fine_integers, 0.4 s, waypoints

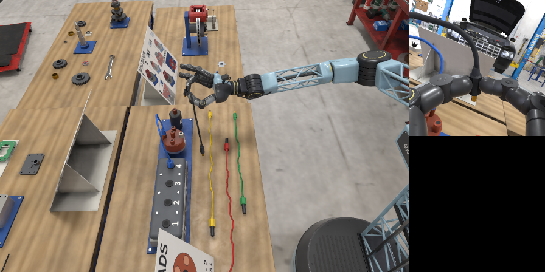R 867 -380 1135, 96 25 12, 20 -92 32, 8, tips 0 -18 159, 30 95 176, 0 13 161, -30 94 177. Camera 721 516 1928, 6 -64 -77, -100 -6 -3
86656,-37980,113474,19569,5925,23123,808,0,-1829,15896,3034,9507,17579,0,1308,16138,-3034,9436,17652

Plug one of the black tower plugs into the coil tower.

90364,-41758,108674,20997,3733,23519,0,0,-285,14885,3034,9486,17587,0,-1085,14449,-3034,9591,17535
